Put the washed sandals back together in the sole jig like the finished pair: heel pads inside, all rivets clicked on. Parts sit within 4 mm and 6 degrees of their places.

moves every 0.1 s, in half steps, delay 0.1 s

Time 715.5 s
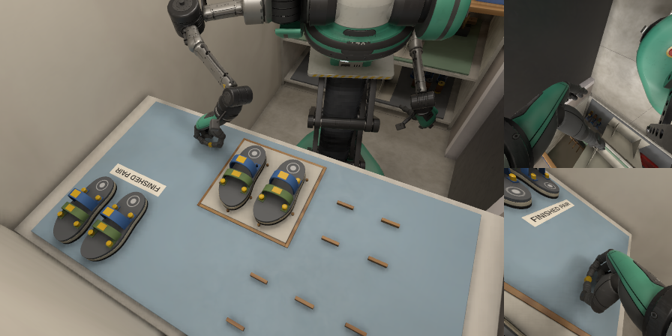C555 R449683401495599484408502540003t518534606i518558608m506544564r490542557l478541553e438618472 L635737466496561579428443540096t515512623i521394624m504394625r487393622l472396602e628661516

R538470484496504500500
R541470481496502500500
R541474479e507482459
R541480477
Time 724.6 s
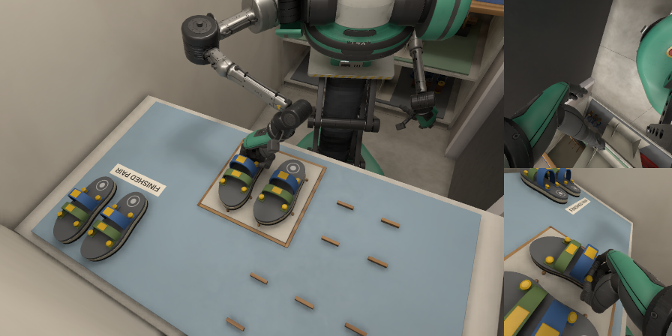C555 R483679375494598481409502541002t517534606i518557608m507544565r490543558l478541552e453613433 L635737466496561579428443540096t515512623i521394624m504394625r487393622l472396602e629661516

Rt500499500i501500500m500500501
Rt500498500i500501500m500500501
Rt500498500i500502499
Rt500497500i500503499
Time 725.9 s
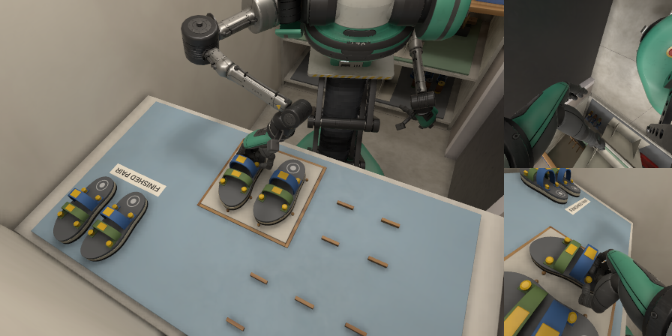C555 R483679375494598481409503541011t517528606i518566607m507543574r490540565l479539559e453613433 L635737466496561579428443540096t515512623i521394624m504394625r487393622l472396602e628661516

Rm500500501r500499501
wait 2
R500492500
R500486502
R502482502
R502484502
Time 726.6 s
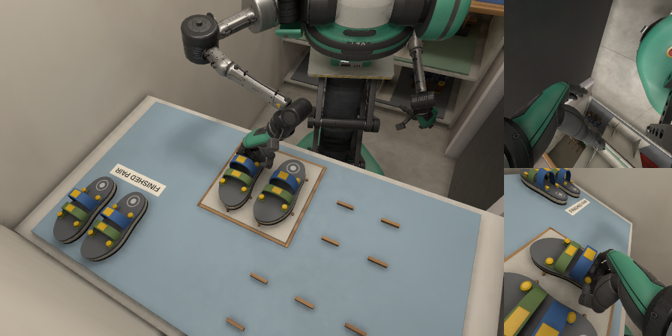C555 R483677376494598481409503541011t517528606i518566607m507543574r490540566l479539560e453613434 L635737466496561579428443540096t515512623i521394624m504394625r487393622l472396602e629661516

hold
R500496500
Rt500503500i500498501
Rt500505500i500496501
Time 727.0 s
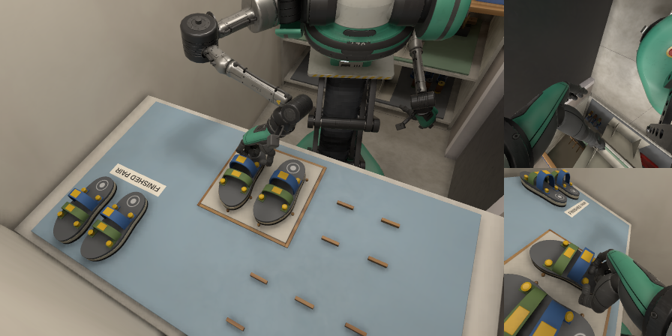C555 R483675376494598481409503541011t517529606i518565607m507543574r490540566l479539560e453612434 L635737466496561579428443540096t515512623i521394624m504394625r487393622l472396602e629661516

Ri500495500
Ri500495500
Ri500495500
Rt500501500i500495500
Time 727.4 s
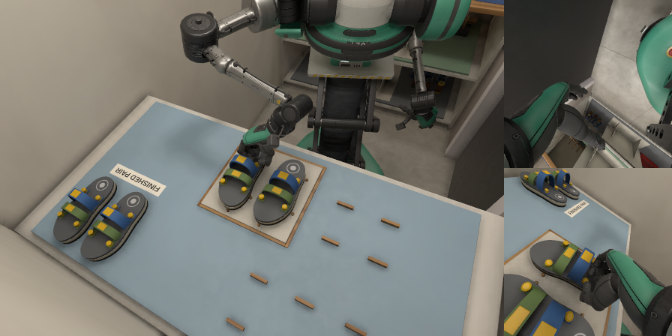C555 R483675376494598481409503541003t517533606i518559608m507543574r490540566l479539560e453612434 L635737466496561579428443540096t515512623i521394624m504394625r487393622l472396602e629661516

Rt501502500i501495500
Rt501503500i501495500
Rt500503500i501495500
Rt499503500i500496499
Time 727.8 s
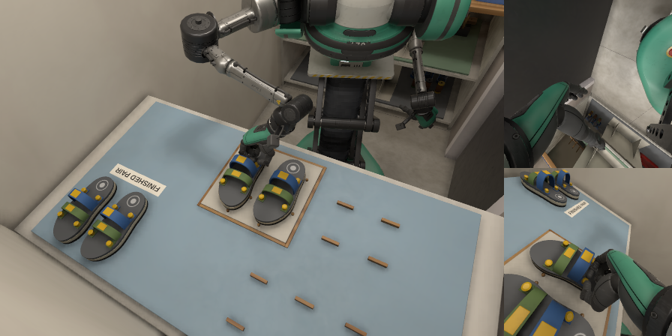C555 R483675376494598481409503541000t518536607i519553608m507543574r490540566l479539560e453612434 L635737466496561579428443540096t515512623i521394624m504394625r487393622l472396602e628661516

Rt500503500
Rt500503500
Rt500504500i500499500
Rt500505500
Rt500502499i500497499m500500499
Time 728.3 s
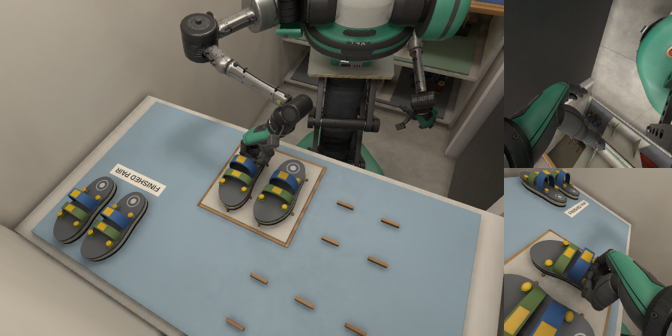C555 R483675376494598481409503541000t517540607i519552608m507543574r490540566l479539560e453612434 L635737466496561579428443540096t515512623i521394624m504394625r487393622l472396602e628661516

Rt501504497i501495497m500500497r500501498l500501498
Rt501506495i501493495r500500497l501500497
R500500500m500500497l501501497
R500502500i501494497m500500497r500500497l501501497
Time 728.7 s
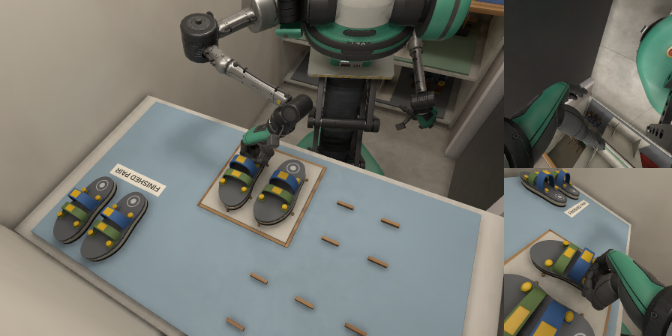C555 R483675376494598481409503541000t517540606i519551607m507543571r490540563l479539557e453612434 L635737466496561579428443540096t515512623i521394624m504394625r487393622l472396602e628661516

R498504500t501506497m500500497r500500497
R498504498m500500497r500500497l500500498e502494498
R500506498m500500497r500500497l500500498
R500508500m500500497l500500498
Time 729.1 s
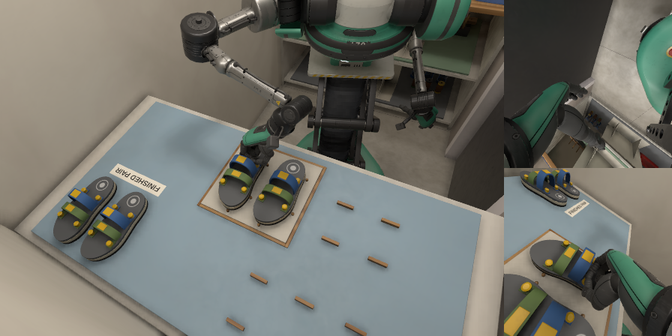C555 R483676375494598481409503541000t517540606i519550607m507544567r490540560l479540554e453612433 L635737466496561579428443540096t515512623i521394624m504394625r487393622l472396602e628661516

R500512502m500500497r500501497l500501498
R500516500m500500497l500501498
R500518500m500501498
Rm500501498r499501499l500501499
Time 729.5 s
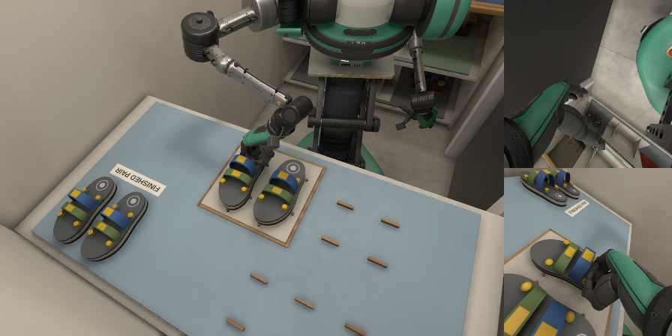C555 R483676376494598481409503541000t518540605i519551606m507544564r491541557l479541551e453612433 L635737466496561579428443540096t515512623i521394624m504394625r487393622l472396602e628661516

hold
Rr499501499
Rr500501499
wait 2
R498510500t501506498i501495498
R498506500t501505499r500501500
R498500500i501496499
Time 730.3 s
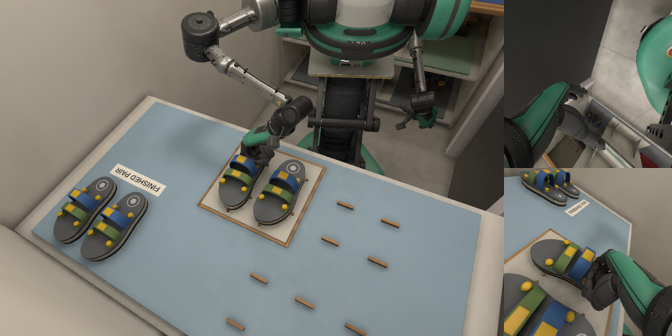C555 R483676376494598481409503541000t518540605i520551606m507545563r490542556l478542551e453612433 L635737466496561579428443540096t515512623i521394624m504394625r487393622l472396602e628661516

R498496500
Rt500501499i500501499m500500503r500499502l500499501
R500498500t500494500i499508500m499499506r500496504l500499503
Rt500489501i498514500m499501508r500498508l501497506
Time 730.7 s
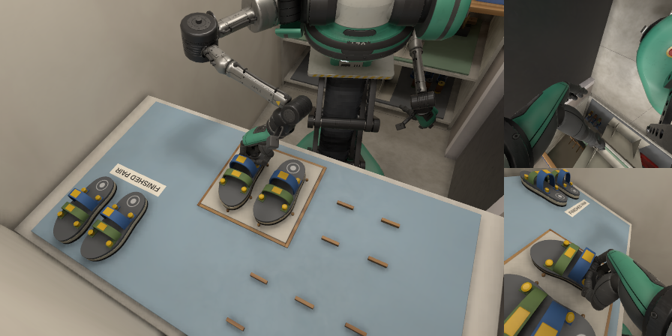C555 R483676376494598481409503541000t518540606i520552607m507544564r490542557l478541552e453612434 L635737465496561579428443540096t515512623i521394624m504394625r487393622l472396602e628661516

Rt500489502i498512501m500499508r500499507l501498507
Rm500500506
Rt500497499m500499503r500500502
Rt500499499r500500501l500500501
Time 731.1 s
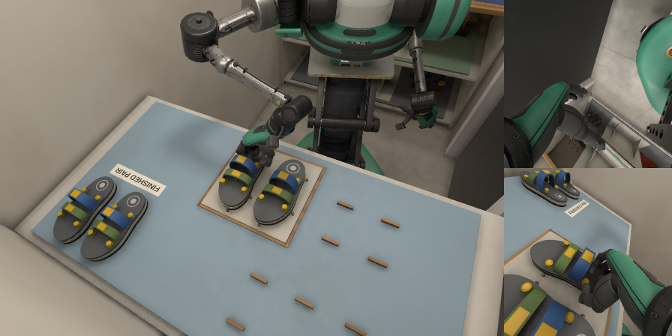C555 R483676376494598481409503541011t518528607i518565608m506544574r490540565l479539559e453612434 L635737466496561579428443540096t515512623i521394624m504394625r487393622l472396602e628661516

Rr500500501
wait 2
R500504500
R500510500
R500514500
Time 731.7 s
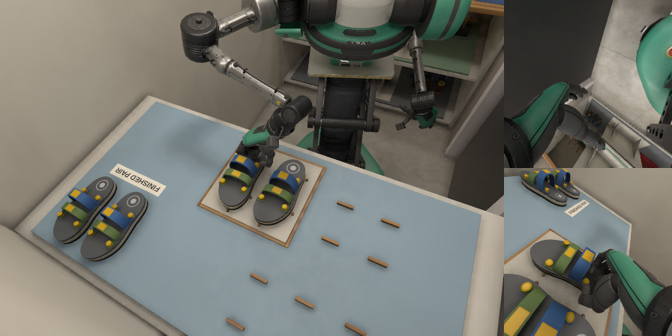C555 R483677376494598481409503541011t518528606i518565608m506543574r490540566l479539559e453612433 L635737466496561579428443540096t515512623i521394624m504394625r487393622l472396602e628661516

R500512500
R500508500
hold
hold
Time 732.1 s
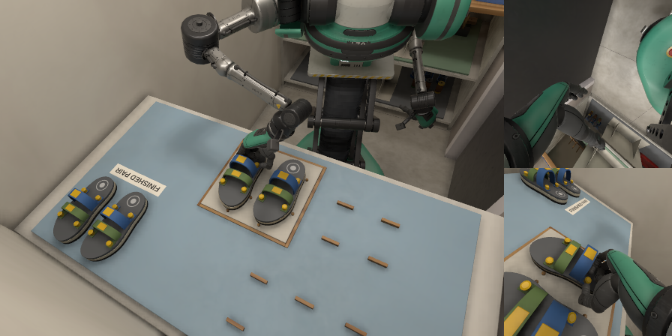C555 R483678376494598481409503541011t518528606i518565608m506543574r490540566l479539559e453613433 L635737466496561579428443540096t515512623i521394624m504394625r487393622l472396602e628661516

hold
R502502500
Rt500503500i500497500
R502502500t500505500i500495500
Ri500495500
Rt500503500i501495500
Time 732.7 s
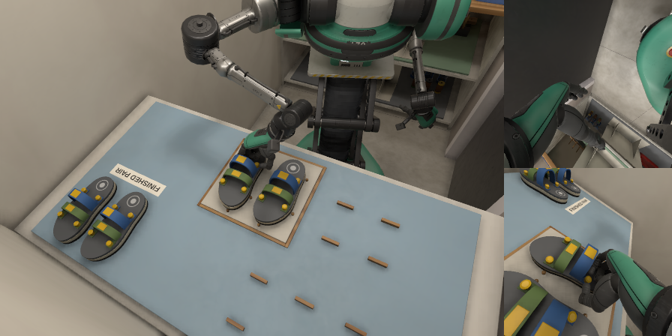C555 R483679376494598481409503541006t518531606i518562608m506543574r490540566l479539559e453613433 L635737466496561579428443540096t515512623i521394624m504394625r487393622l472396602e628661516

Rt500497500i501495500
Rt500498499i500499499
Rt500502498i500498498m500500498r500500498l500501499
Ri500498498m500500497r500500497l501500497
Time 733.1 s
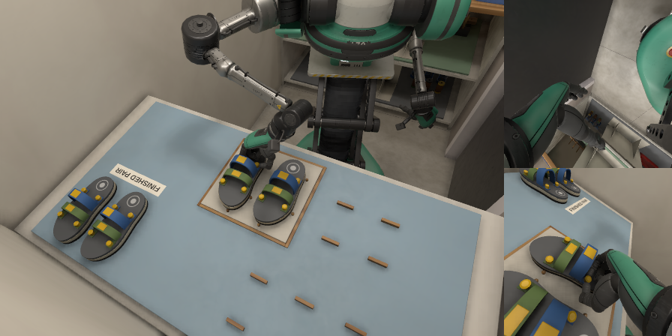C555 R483679376494598481409503541006t518531606i518559608m506543574r490540566l479539559e453613433 L635737466496561579428443540096t515512623i521394624m504394625r487393622l472396602e628661516

Rt500504499i500496498m500500497
Ri501495498m500500497r500500497l500500497
Rm500500497r500500497
Rm500500497l500500498
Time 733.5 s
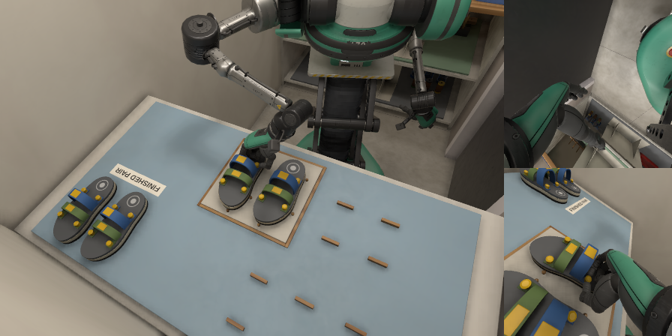C555 R483679376494598481409503541005t518532606i518560608m506543569r490540562l479539556e453613433 L635737466496561579428443540096t515512623i521394624m504394625r487393622l472396602e628661516

Rm500500497r500500497l500501498
hold
Rm500500497r500501498l500501498
hold
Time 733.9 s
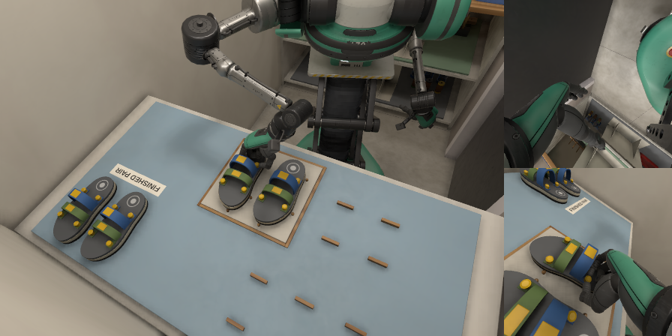C555 R483679376494598481409503541004t518532607i518560608m506544566r490540559l479540553e453613433 L635737466496561579428443540096t515512623i521394624m504394625r487393622l472396602e628661516

R500496500
R500492500m500501499r499501499l500501499
R500490500
R500490500
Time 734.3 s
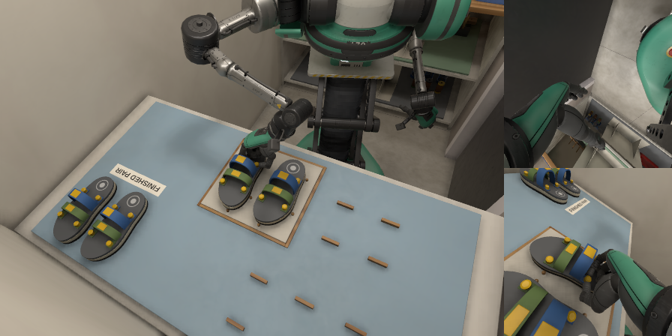C555 R483678376494598481409503541005t518532606i518560609m506544564r490542558l478541552e453613433 L635737465496561579428443540096t515512623i521394624m504394625r487393622l472396602e628661516

R500492500
hold
hold
hold
R500504500
